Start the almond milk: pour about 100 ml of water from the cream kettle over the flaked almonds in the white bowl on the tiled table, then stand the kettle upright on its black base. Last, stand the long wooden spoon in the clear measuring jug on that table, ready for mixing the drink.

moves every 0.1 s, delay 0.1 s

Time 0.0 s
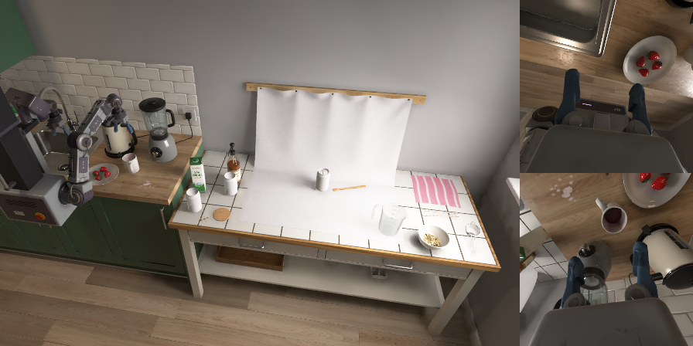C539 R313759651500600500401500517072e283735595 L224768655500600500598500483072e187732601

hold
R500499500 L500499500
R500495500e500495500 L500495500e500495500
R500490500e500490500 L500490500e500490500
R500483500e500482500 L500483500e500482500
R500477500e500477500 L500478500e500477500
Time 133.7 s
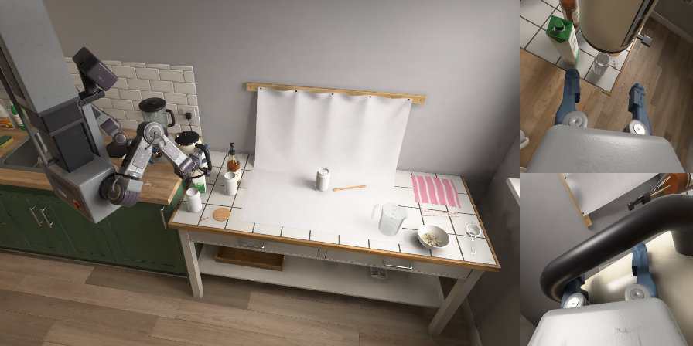C539 R431755599546511588481598497070e387690546 L366762599574567507510500400072e284682609

B490514502
B490514502
B490513502
B491513503
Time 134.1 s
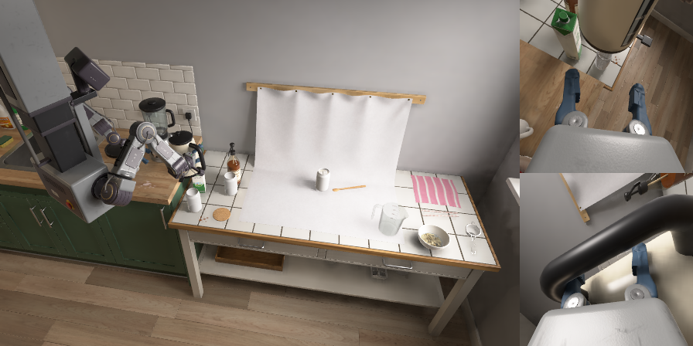C539 R422755601545511588481598497070e378690547 L357762599574567508511500401072e275682609

B491513502
B491513502
B490513502
B490513502
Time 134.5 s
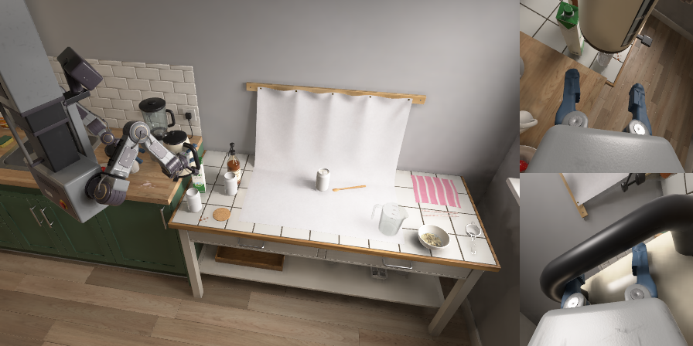C539 R415755601545511589481598497070e371690548 L350762599574567508511500401072e268682609

B491513502
B491512502
B492512502
B492512502
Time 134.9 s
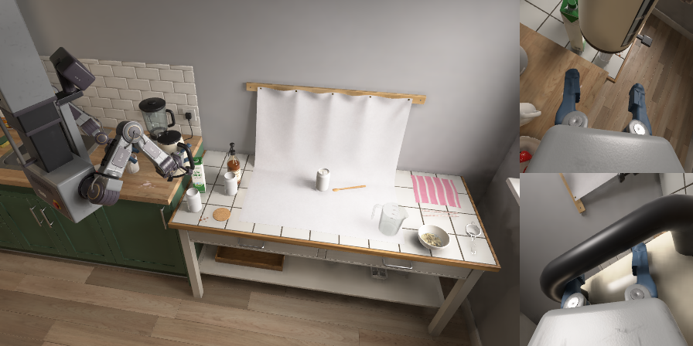C539 R409755602544511589481598497070e366690548 L344762600574567509512500401072e262682608

B492512502
B491511502
B491511502
B492511502
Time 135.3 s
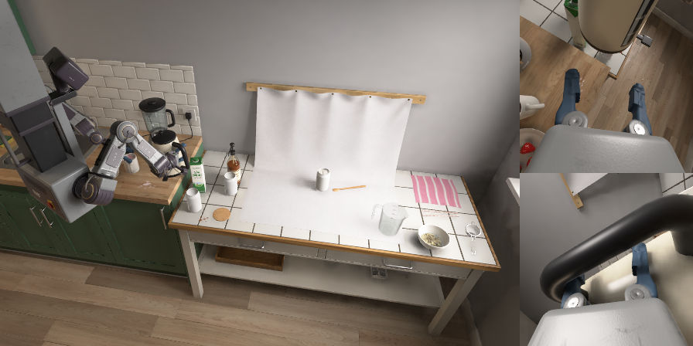C539 R403755603544511589481598497070e360690548 L338762600574567509512500401072e256682608

B493511502
B493510502
B492510502
B492510502
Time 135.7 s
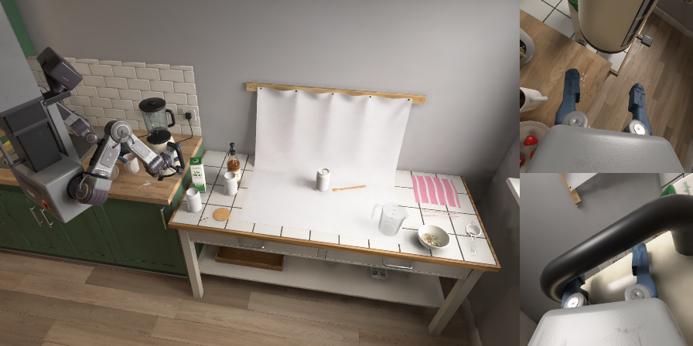C539 R396755603543511590481598497070e353690549 L331762600574567509513500401072e249682608

B493510502
B493509501
B493509501
B494509501
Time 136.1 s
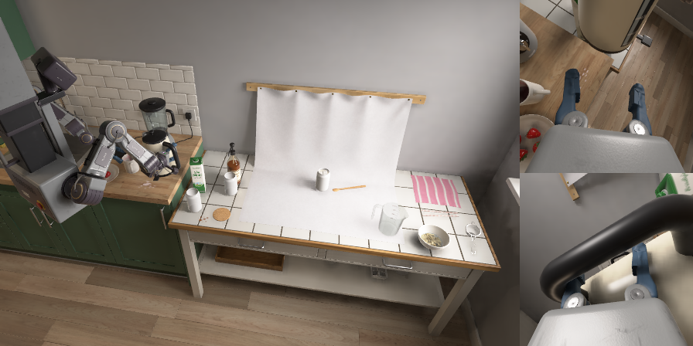C539 R391755603543511590481598497070e348690549 L326762600574567510513500401072e243682607

B494509502
B494509502
B494508502
B494508501
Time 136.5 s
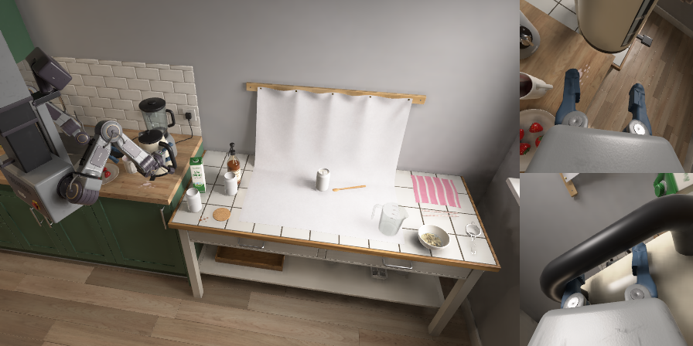C539 R386755604542511590481598497070e345690549 L322762600574567510514500401072e240682607

B494508501
B495507501
B495507501
B495507501
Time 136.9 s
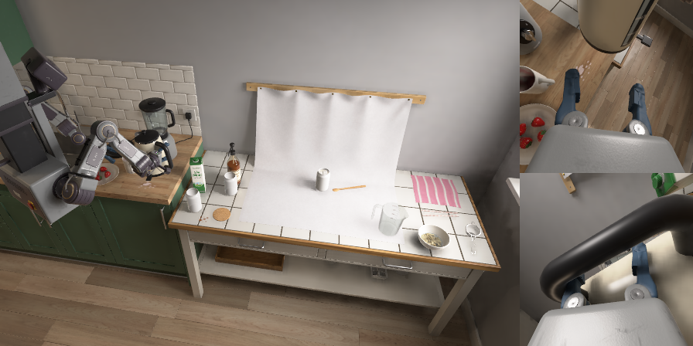C539 R382755604542511590481598497070e341690549 L317762600574567510514500401072e235682607

B495507501
B496506501
B496506501
B496505501
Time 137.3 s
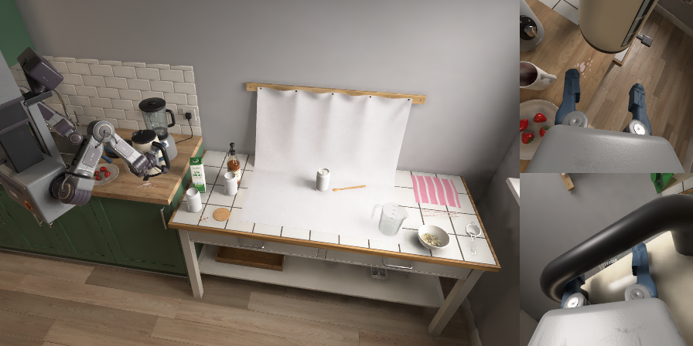C539 R378755604542511590481598497070e336690549 L313762600574567511514500401072e231682607

B496505501
B496505501
B496505501
B497504501
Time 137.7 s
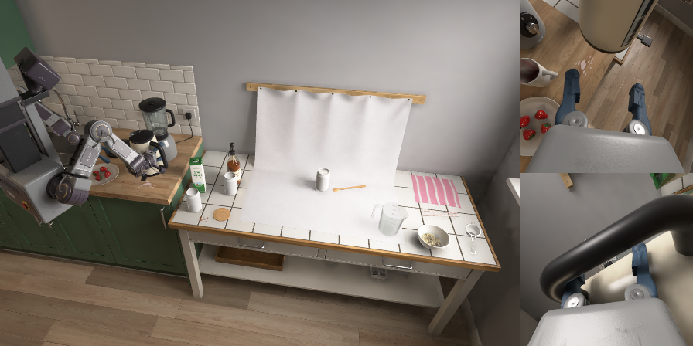C539 R375755604541511590481598497070e334690549 L310762600574567511515500401072e228682607

B497504501
B498504501
B498504500
B498503500
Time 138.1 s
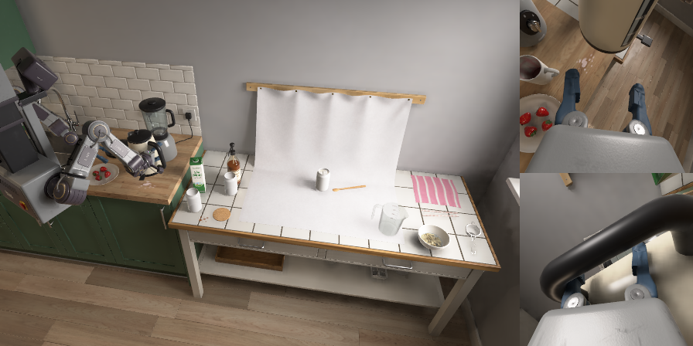C539 R373755605541511590481598496070e332690550 L308762600573567511515500401072e226682607

B498503500
B498502501
B498502501
B498502500
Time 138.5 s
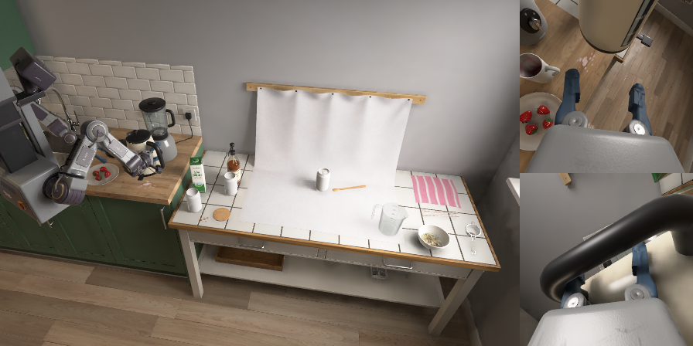C539 R371755605541511590481598497070e331690549 L307762601573567511515500401072e225682606

hold
B499501500
hold
hold
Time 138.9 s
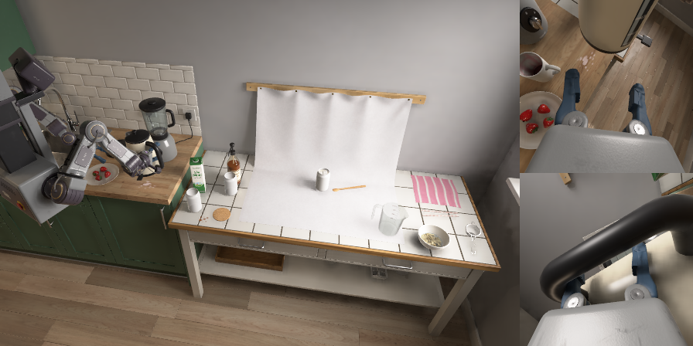C539 R371755605541511590481598497070e330690549 L306762600574567511515500401072e224682606

hold
B500501501
B501503503
B502504505
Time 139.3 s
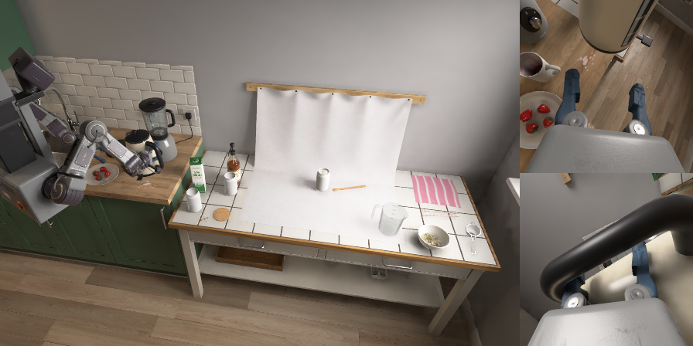C539 R371755605541511591481598496070e330690549 L306762600574567511515500401072e224682606

B502505507
B502507509
B503508510
B504509511
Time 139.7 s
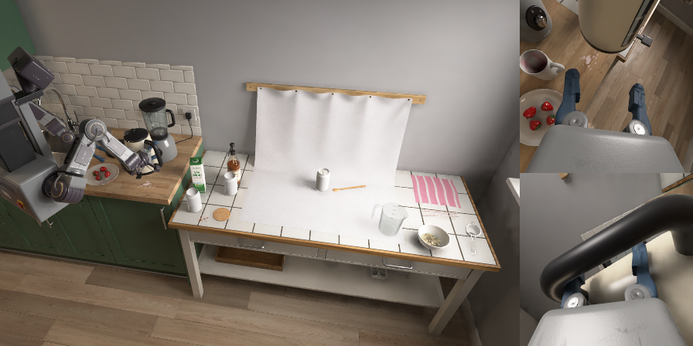C539 R368755609539511591481598496070e328690553 L303762603573567513517500401072e221682607

B504509512
B503510513
B503510513
B504510513
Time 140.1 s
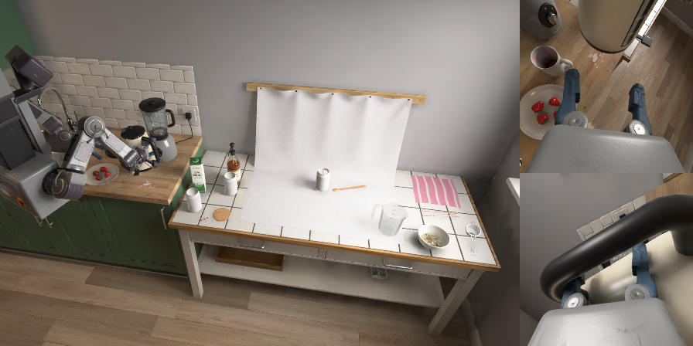C539 R362755617536511593482598495070e323690560 L297762609573567515521500402072e214682610

B504509512
B503509511
B503508510
B503506508
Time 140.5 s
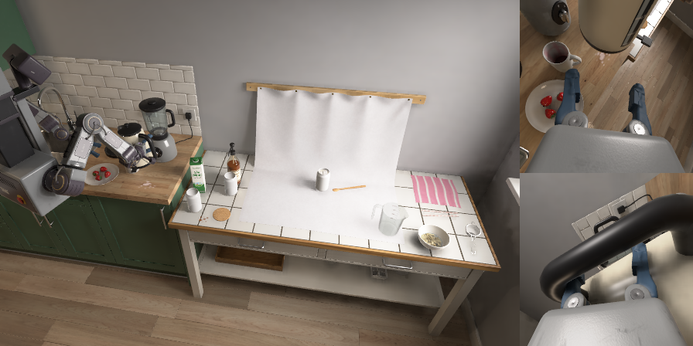C539 R356755623533511594482598495070e320690565 L292762613572567518524500403072e209682612

B502505506
B501503504
B500502503
hold
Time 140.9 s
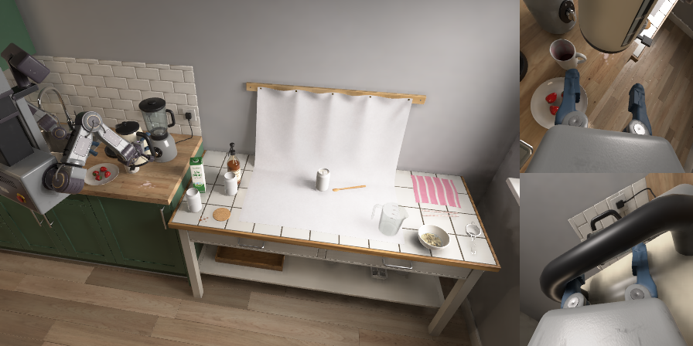C539 R353755627531511594482598495070e319690567 L289762615572567519526500403072e207682612

B501502502
B502503504
B502505506
B502506508
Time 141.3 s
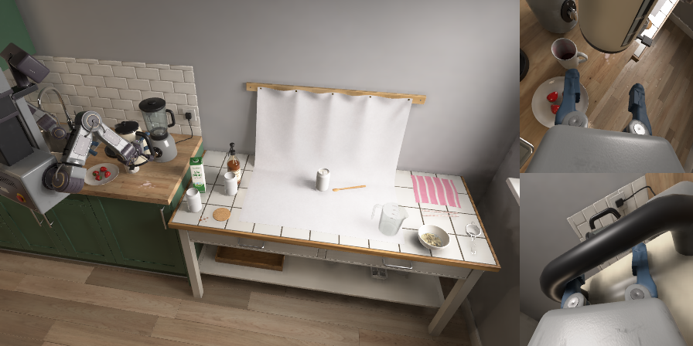C539 R352755628530511595482598494070e318690568 L288762616572567520526500404072e206682613

B503508510
B503509512
B504509512
B504509512
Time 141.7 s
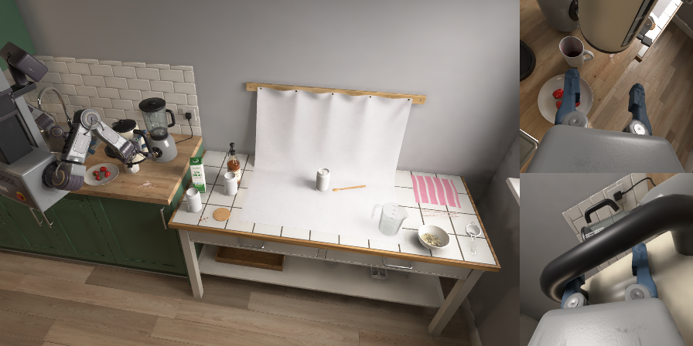C539 R347755633528511595482598494070e315690572 L284762620571567522529500404072e202682614

B504510513
B503510513
B503510513
B504509511
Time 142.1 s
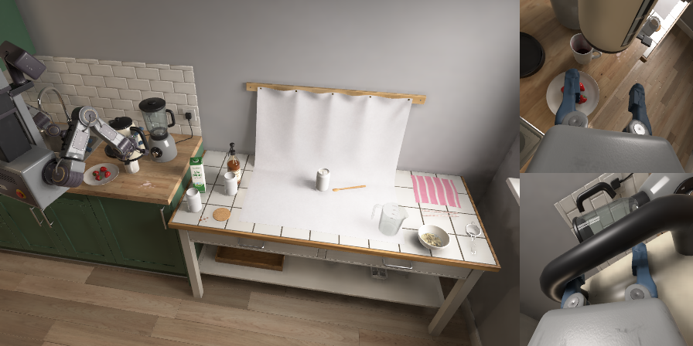C539 R340755641524511596482598493070e309690579 L277762624570567524533500406072e195682615

B504508510
B503506509
B502505507
B501504505
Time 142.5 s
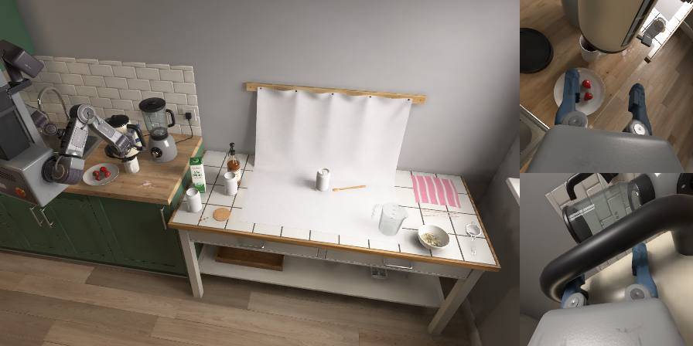C539 R335755645521511597482598493070e307690583 L273762628570567526535500406072e191682616

hold
B500501502
B501501502
B501503504
